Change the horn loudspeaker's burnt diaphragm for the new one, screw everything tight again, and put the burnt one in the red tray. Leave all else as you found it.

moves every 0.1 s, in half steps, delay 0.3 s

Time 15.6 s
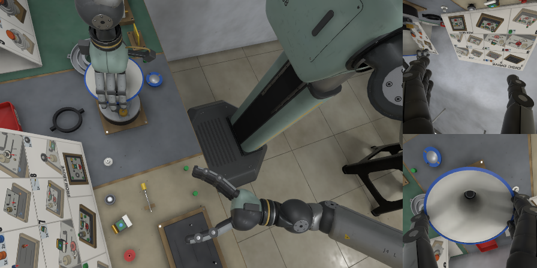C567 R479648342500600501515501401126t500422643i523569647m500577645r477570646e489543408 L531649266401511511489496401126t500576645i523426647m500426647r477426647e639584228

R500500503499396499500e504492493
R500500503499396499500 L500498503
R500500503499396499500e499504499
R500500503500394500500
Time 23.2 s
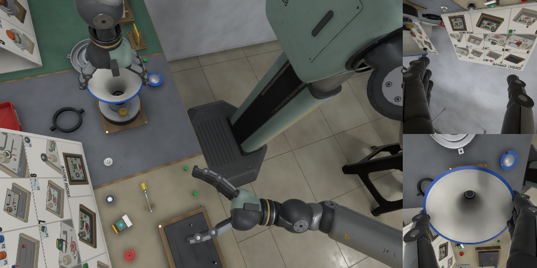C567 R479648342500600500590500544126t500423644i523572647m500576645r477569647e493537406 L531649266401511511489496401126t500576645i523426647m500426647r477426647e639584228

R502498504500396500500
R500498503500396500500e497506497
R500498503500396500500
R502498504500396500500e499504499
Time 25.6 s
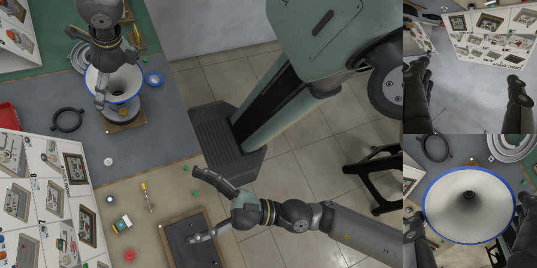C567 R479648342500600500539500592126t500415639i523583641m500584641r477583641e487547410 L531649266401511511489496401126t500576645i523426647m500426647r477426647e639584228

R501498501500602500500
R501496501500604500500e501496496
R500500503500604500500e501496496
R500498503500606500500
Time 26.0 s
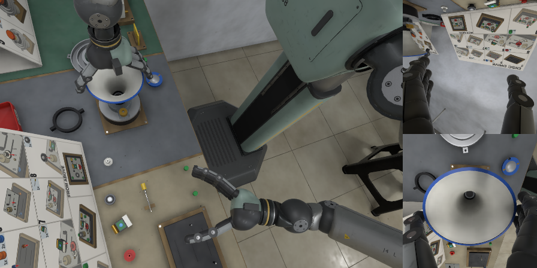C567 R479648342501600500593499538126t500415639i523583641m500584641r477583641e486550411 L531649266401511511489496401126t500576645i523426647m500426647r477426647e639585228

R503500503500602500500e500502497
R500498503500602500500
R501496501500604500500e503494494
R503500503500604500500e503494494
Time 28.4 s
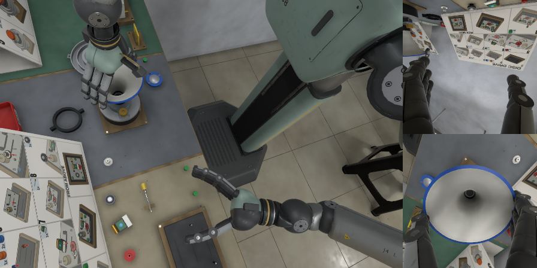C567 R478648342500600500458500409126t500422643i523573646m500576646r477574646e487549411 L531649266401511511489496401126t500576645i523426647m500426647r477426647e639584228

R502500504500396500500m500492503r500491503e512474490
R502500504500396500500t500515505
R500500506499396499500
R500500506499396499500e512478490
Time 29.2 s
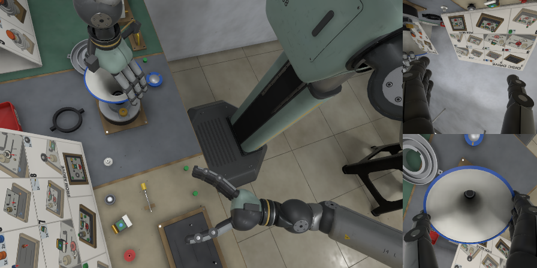C567 R479648341500600500590500457126t500424644i523571647m500575646r477573647e492538406 L531649266401511511489496401126t500576645i523426647m500426647r477426647e639585228

R500500506500398500500e497506500
R500500506500396500500
R499500504501396499500e501500496
R499500504500394500500e498504496
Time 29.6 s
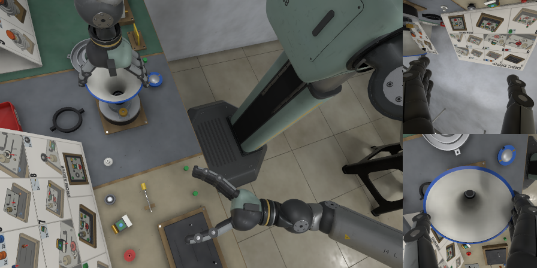C567 R479648342500600500594500534126t500423644i523571647m500575646r477573647e493537406 L531649266401511511489496401126t500576645i523426647m500426647r477426647e639584228

R499500504500394500500e496508499
R499500504500396500500e498504496
R499500504500398500500
R500500503500396500500e500502494
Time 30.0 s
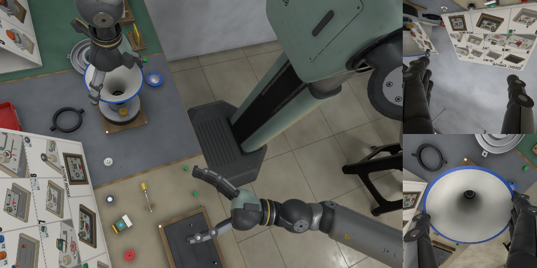C567 R479648342500600500543500590126t500423644i523571647m500575646r477573647e493537406 L531649266401511511489496401126t500576645i523426647m500426647r477426647e639584228

R500500503500394500500
R500500503500396500500e498506496
R500500503501402501500t500512505i500494502m500495502r500494502
R500500503500440500500t500504502i500498501m500499501r500498501
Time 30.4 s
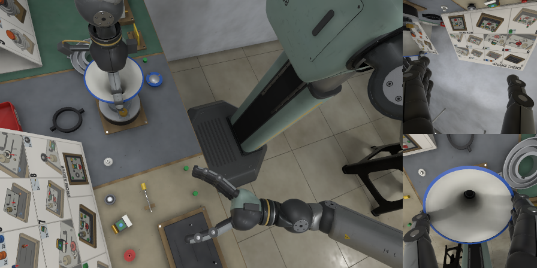C567 R479648342500600500466500594126t500423644i523571647m500574646r477573647e493536406 L531649266401510511489496401126t500576645i523426647m500426647r477426647e639584228

Rt500500501i500501500m500501500r500501500
Rt500500501
Rt500501500i500501500m500501500r500501500
R501500501501504501500t500501500
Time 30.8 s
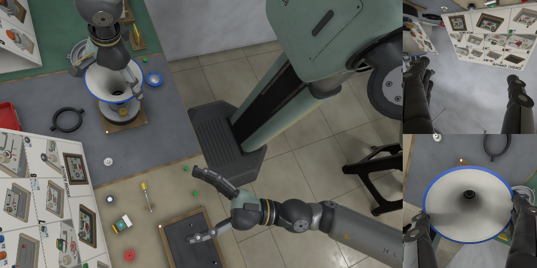C567 R478648342500600500416500555126t500422643i523571647m500575646r477573647e493536406 L531649266401511511489496401126t500576645i523426647m500426647r477426647e639585228

R501500501501512501500t500499498i500503499m500503498r500503498
R500500503500546500500t500495496i500508496m500505496r500506496
R500500503499582501500t500492495i500511494m500507496r500509495
R501500501499600501500t500495497i500508495r500507496
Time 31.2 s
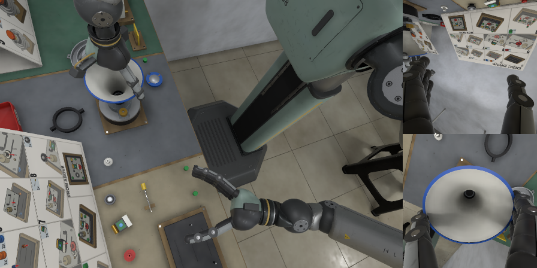C567 R478648342500600500417500555126t500420643i523573647m500577645r477575646e493536405 L531649266401511511489496401126t500576645i523426647m500426647r477426647e639585228

R503498503500604500500t500498499
R503498503500604500500i500501499m500501499r500501499
R501498501500606500500
R501498501500602500500e490520504
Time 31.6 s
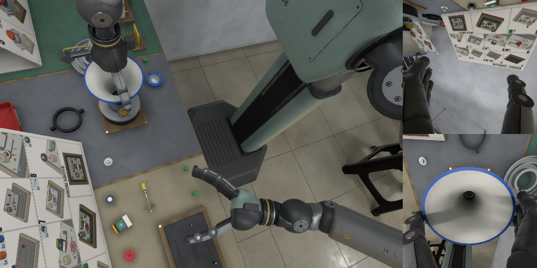C567 R478648342500600500462500593126t500414639i523583641m500583642r477583642e491540407 L531649266401511511489496401126t500576645i523426647m500426647r477426647e639584228

R501498501500602500500
R501498501500604500500
R503500503500604500500 L500500506t500498500i500502500m500502500r500502500
R503498503500606500500 L495502520500504497500t500497502i500502501m500502501r500502501
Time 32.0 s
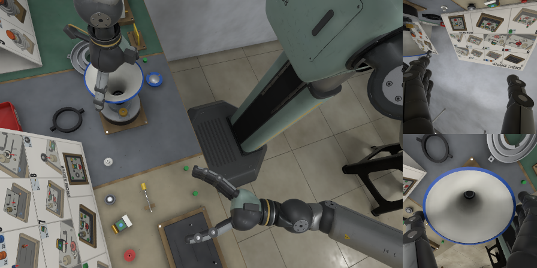C567 R478648342500600500539500592126t500414639i523583641m500584641r477583641e488545409 L531649266401511511489496401126t500576645i523426647m500426647r477426647e639584228

R500498503500604500500e497510500 L490504537498508496500t500490504i500505502m500505502r500505502
R500500503500604500500e501500496 L483504553498512496500t500498500i500502500m500502500r500502500
R501498501500606500500e504492493 L477506564500516497500t500496498i500505499m500505499r500505499
R503498503500606500500 L476508568500518497500t500496498
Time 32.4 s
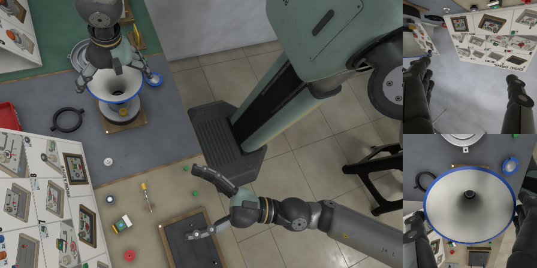C567 R479648342500600500592500538126t500414639i523583641m500584641r477583641e486551411 L530649269402512513487496401126t500574646i523428647m500428647r477428647e639585228

R501498501500604500500e501498496 L476510568498520496500t500498498i500503499m500503499r500503499
R500500503500604500500 L475510570498520496500t500496499i500504500m500504500r500504500
R500498503500602500500e499504499 L478510570500518497500t500494500i500506500m500506500r500506500
R502500504500604500500e501496496 L478512570500518500500t500491500i500508500m500508500r500508500
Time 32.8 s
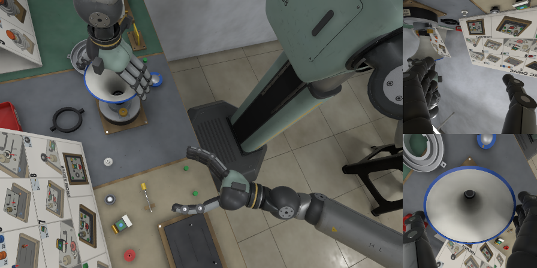C567 R479648341500600500592500461126t500414639i523583641m500584641r477583641e486550411 L525652282404514524475496403116t500567646i523433647m500433647r477433647e635590228

R503498503500604500500 L475512570501518501500t500491500i500510500m500510500r500510500
R503498503500604500500e501498496 L476514571501520501500t500492500i500510500m500510500r500510500
R500500503500604500500e501496499 L478512570501520501500t500494500i500505500m500505500r500505500
R501498501500606500500e500502497 L476510571500518503500t500495500i500505500m500505500r500505500
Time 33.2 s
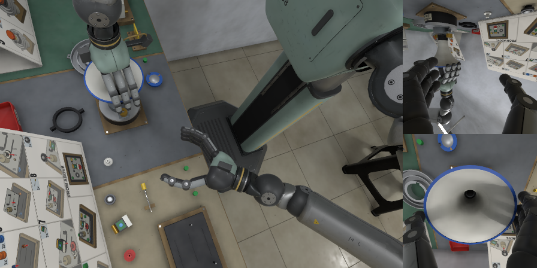C567 R478648342500600500539500408126t500414639i523583641m500584641r477583641e487550411 L520654297408515537462496408102t500560645i523441647m500441647r477441647e629597228

R503498503500604500500t500502502i500499501m500498501r500498501e500500497 L476510568500518503500t500494500i500505500m500505500r500505500
R502498504500604500500t500506503i500496503m500495503r500495503 L480508556500514503500t500492500i500505500m500505500r500505500
R500498503499596501500t500507504e496514502 L487504540501510501500t500493500i500505500m500505500r500505500
R503500503500562500500t500507504i500495503m500496503r500496503 L492500523501506501500t500499500i500505500m500505500r500505500
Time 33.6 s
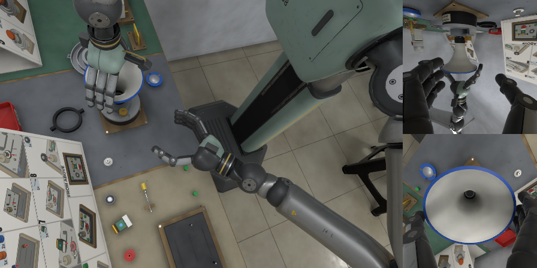C567 R479648341500600500462500407126t500414639i523583641m500584641r477583641e486550411 L514657312414513549450496414088t500554645i523449647m500449647r477449647e620606229

R503498503500524500500t500504502i500494503m500496502r500496502 Lt500500499
Rt500498499i500494503m500495503r500495503 L501498501t500499499r500502500
Ri500495502m500499500r500495502 Lt500497500
Ri500495502r500495502 Lt500496500i500503500m500503500r500503500
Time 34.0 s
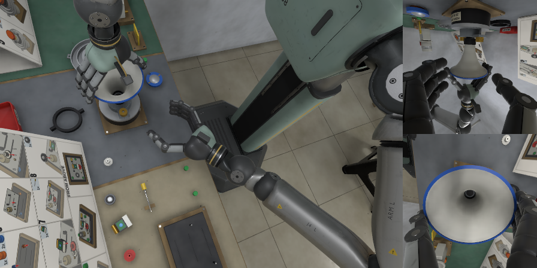C567 R479648342500600500419500442126t500420642i523579644m500580644r477579644e486552411 L511658319417511555444496417076t500549645i523455647m500455647r477455647e614612231

Ri500496501r500495501 Lt500499500i500501500m500501500r500501500
R501498501500476500500i500494500r500494500 Lt500499500i500501500m500501500r500501500
R501498501500434500500i500500499m500501500r500498500 Li500499500m500499500r500499500
R503498503500406500500t500508504i500499501m500498501r500499501e507480493
R503496503500396500500t500514506i500496502m500495502r500497502 L503498503
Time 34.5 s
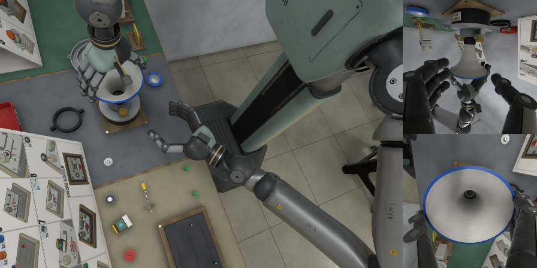C567 R478648342500600500419500442126t500418641i523573647m500579644r477572647e486552411 L511658319417511555444496417071t500546645i523457647m500457647r477457647e614612231

R503498503499394501500t500518507i500492503m500492503r500493503
R501500501499396501500i500491503r500492503e511474491
R501500501500396500500t500516506i500490503m500492503r500490502
R501500501500396500500
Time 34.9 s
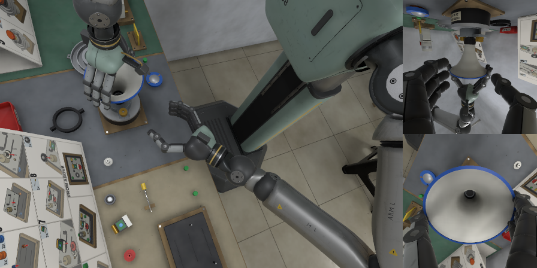C567 R478648341500600500467500406126t500421643i523572647m500578644r477571647e487548410 L511658319417511555444496417072t500546645i523457647m500457647r477457647e614611231

R501500501499396499500r500491502
R500500503499396499500r500493502e511478491
R502500504499396499500
R502500504500396500500
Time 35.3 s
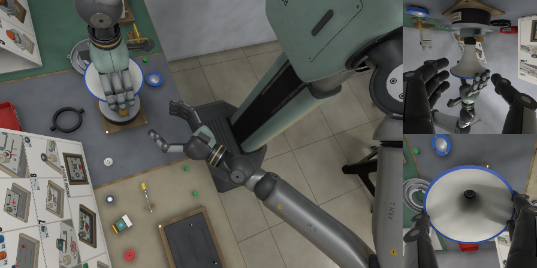C567 R479647341500600501543501410126t500421643i523570647m500577645r477569647e490543408 L512658319417511555444496417072t500546645i523457647m500457647r477456647e614612231

R500500503499396499500
R500500503499396499500e503494497
R500500503499396499500e497506503
R500502503499396499500
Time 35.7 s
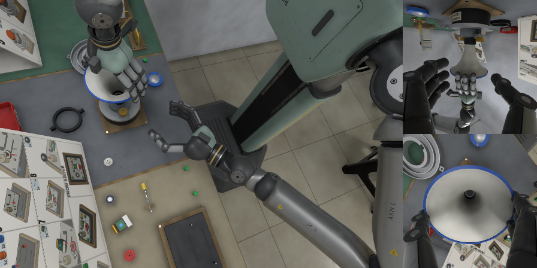C567 R479647341500600501594501467126t500421643i523570647m500577645r477569647e492538405 L512658319417511555444496417072t500546645i523457647m500457647r477456647e614612231

R500500503499396499500e497506500
R500500503501394499500
R500500503501394499500e496506499
R500500503500396500500
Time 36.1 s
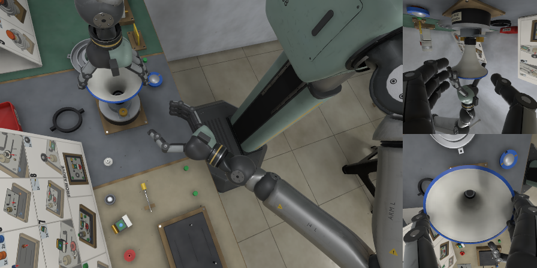C567 R479647341500600500591500542126t500422643i523571647m500577644r477569647e493537405 L512658319417511555444496417072t500546645i523457647m500457647r477456647e614612231

R500500503501394499500e497506500
R500500503501396499500
R500502503501396499500t500515505r500491502e497506497
R500500503500398500500
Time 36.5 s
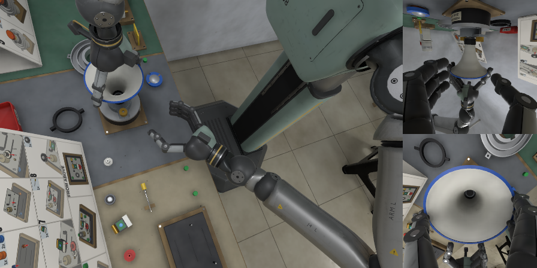C567 R479647342499600500533501594126t500422643i523570647m500577645r477569647e493536406 L512658319417511555444496417072t500546645i523457647m500457647r477456647e614611231

R500500503500396500500e497506497
R500500503500394500500
R500500503500418500500
R501500501501460501500
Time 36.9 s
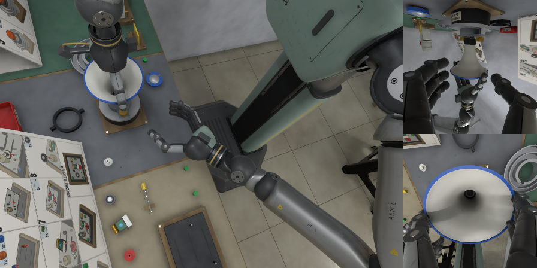C567 R479647342500600500458500591126t500422643i523570647m500577645r477569647e493536406 L512658319417511555444496417072t500546645i523457647m500457647r477456647e614611231

hold
R501500501500500500500
R500500503
hold
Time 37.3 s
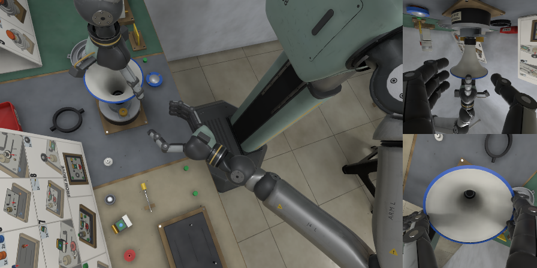C567 R479647342500600500415500553126t500422643i523570647m500576645r477569647e494535405 L511658319417511555444496417072t500546645i523457647m500457647r477456647e614611231

Rt500507503i500496501m500496501r500496501
Rt500501500i500500501m500500501r500500501
Rt500499500i500501500m500501500r500501500 L492500509
Rm500501499 L474504522
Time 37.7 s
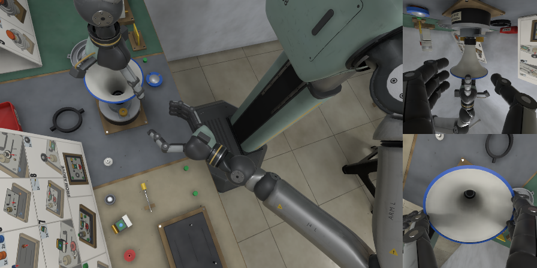C567 R479647342500600500415500553126t500421643i523570647m500576645r477569647e494535405 L511658319417511555444496417072t500546645i523457647m500457647r477456647e614611231

R501488501i500500501m500500499r500500501 L447508538
R501468501t500499500i500501500m500501499r500501500 L423508551e421544527
R501442501t500496497i500505498m500505497r500505499 L412508563
R503420503t500494496i500509495m500510494r500511495 L415510566
R504418504t500493495i500512493m500513492r500514493 L428510555
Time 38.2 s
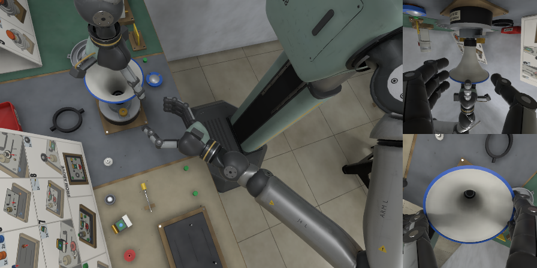C567 R479647342500600500415500553126t500419642i523573647m500578644r477571647e494535405 L506659323417511555444497417072t500546645i523457647m500457647r477456647e608616233

R504434504t500491494i500513491m500514491r500514491 L444508541
R503462503t500493495i500510493r500510493 L458504529
R500482500 L467502523
Rm500501500 L476502516
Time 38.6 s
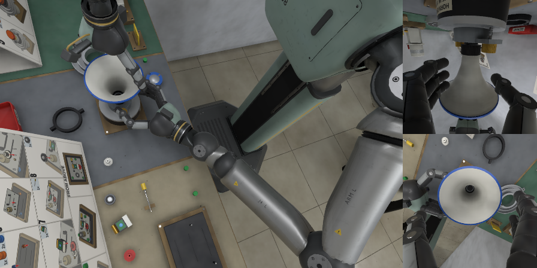C567 R479632342500600500416500553126t500415639i523580643m500586639r477580643e498527409 L487662336417511555444496417072t500546645i523457647m500457647r477456647e591626241

R501500501m500498501
hold
Rm500497502
Rm500497502 Lt500497500i500504500m500504500r500504500
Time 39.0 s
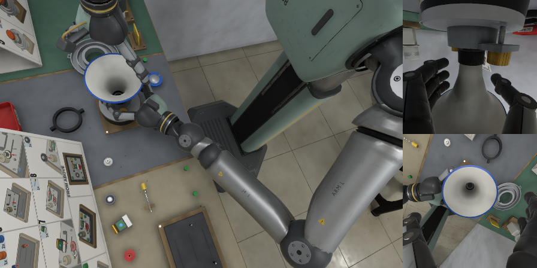C567 R479627341500600500415500553126t500409635i523590636m500596633r477590637e500524409 L479663341417511555444497417072t500546645i523457647m500457647r477456647e584629246

Lt500495500i500505500m500505500r500505500
Rm500498501 Li500505500m500505500r500505500
Lt500495500i500505500m500505500r500505500
Lt500495500i500505500m500505500r500505500
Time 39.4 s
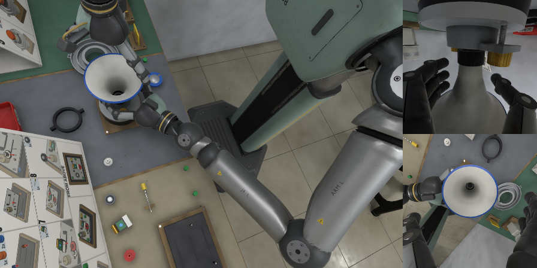C567 R479627342500600500415500553126t500408635i523590636m500593635r477590636e500524409 L479663341417511555444496417071t500546645i523457647m500457647r477457647e584629246

Lt500495500i500505500m500505500r500505500
Lt500495500i500505500m500505500r500505500
Lt500495500i500505500m500505500r500505500
Lt500495500i500505500m500505500r500500499
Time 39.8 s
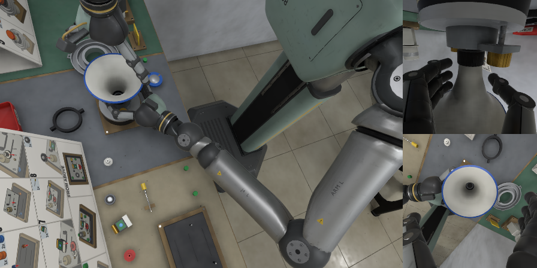C567 R479627342500600500415500553126t500408635i523590636m500591636r477590636e500524409 L479663341417511555444496417060t500540645i523463647m500463647r477463647e584629246

Lt500495500i500505500m500505500r500499500
Lt500495500i500505500m500505500
Lt500495500i500505500m500505500
Lt500495500i500505500m500505500
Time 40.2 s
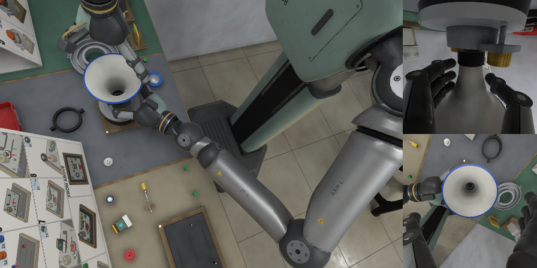C567 R479627342500600500415500553126t500408635i523590636m500591636r477590636e500524409 L479663341417511555444496417049t500535645i523469647m500469647r477467647e584629246

Lt500499500i500505500m500500499
Lt500497499i500501499m500502499r500501499
Lt500493498i500503499m500504499r500504499
Lt500489497i500504498m500507499r500506499
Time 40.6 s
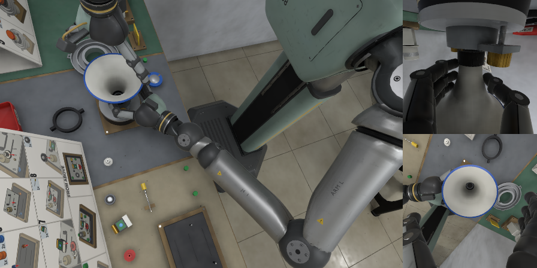C567 R479627342500600500415500553126t500408635i523590636m500591636r477590636e500524409 L479663341417511555444496417041t500531645i523474647m500473647r477465647e584629246

Lt500489497i500506499
Lm500507499
L503498503500498500500i500506499
L503498503500492500500t500490498
L503496503500488500500
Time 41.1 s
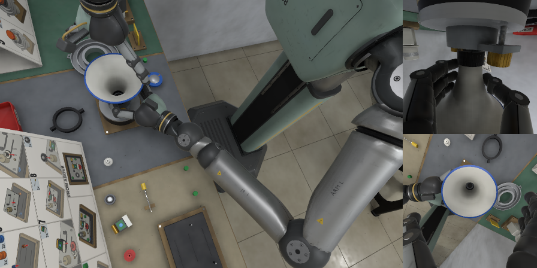C567 R479627342500600500415500553126t500408635i523590636m500591636r477590636e500524409 L479663341417511555444496417039t500529644i523475646m500473647r477466646e584629246

L502492504500486500500
L500488503500490500500
L502488504499494501500
L503488503500496500500e493498502
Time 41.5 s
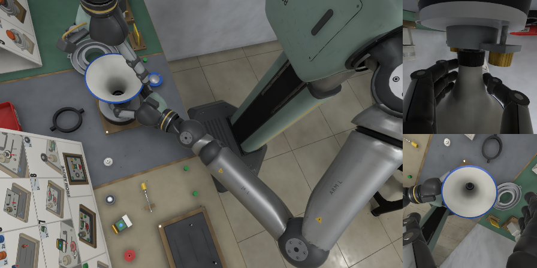C567 R479627342500600500415500553126t500408635i523590636m500591636r477590636e500524409 L479663341415511551448497414038t500529644i523475647m500473647r477466646e585631247

L503488503500496500500
L501488501
hold
hold
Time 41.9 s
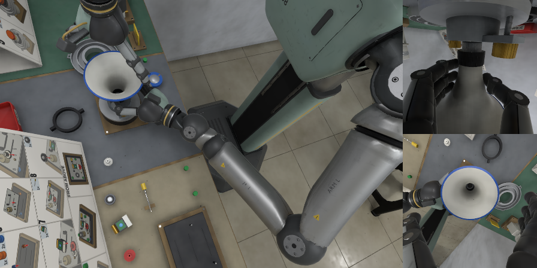C567 R479627342500600500415500553126t500408635i523590636m500591636r477590636e500524409 L479661342412511546453497412038t500529645i523475647m500473647r477466646e584632248

hold
L511486488500498500500
L523474473500496500500
L541476448499492499500
